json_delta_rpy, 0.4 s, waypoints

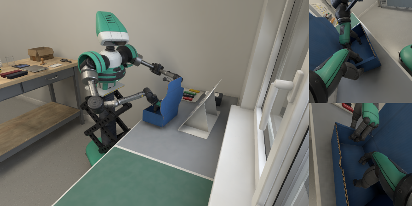R 529 -61 29, 1 -2 -100, 64 76 0, 61, tips 15 9 124, 24 85 126, 6 85 125, -10 40 66, -22 39 60. L 517 74 54, -7 -10 -99, -9 99 -9, 4, tips 13 -40 122, 24 -57 125, 7 -59 124, -10 -44 56, -22 -42 51. Base. Camera 1042 -1140 710, -42 80 -44, 88 48 3

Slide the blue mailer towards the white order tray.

{"right": {"position": {"x": 0.6, "y": -1.3, "z": -1.0}, "rotation": {"roll": 0.2, "pitch": 0.0, "yaw": 0.0}, "thumb": {"thumb_x": 0.2, "thumb_y": 0.3, "thumb_z": 0.0}, "index": {"index_x": -0.2, "index_y": 0.0, "index_z": 0.3}, "middle": {"middle_x": 0.0, "middle_y": 0.1, "middle_z": 0.0}, "ring": {"ring_x": -0.1, "ring_y": -0.6, "ring_z": -0.3}, "little": {"little_x": 0.2, "little_y": 0.0, "little_z": 0.0}}, "left": {"position": {"x": -0.2, "y": 0.4, "z": -3.4}, "rotation": {"roll": 0.3, "pitch": 0.7, "yaw": 0.5}, "grip": 0.00, "thumb": {"thumb_x": 5.5, "thumb_y": -23.7, "thumb_z": -10.9}, "index": {"index_x": -2.8, "index_y": 12.8, "index_z": -5.5}, "middle": {"middle_x": -0.8, "middle_y": 12.4, "middle_z": -5.9}, "ring": {"ring_x": -0.2, "ring_y": 0.7, "ring_z": 0.8}, "little": {"little_x": 0.6, "little_y": 0.0, "little_z": 0.0}}}
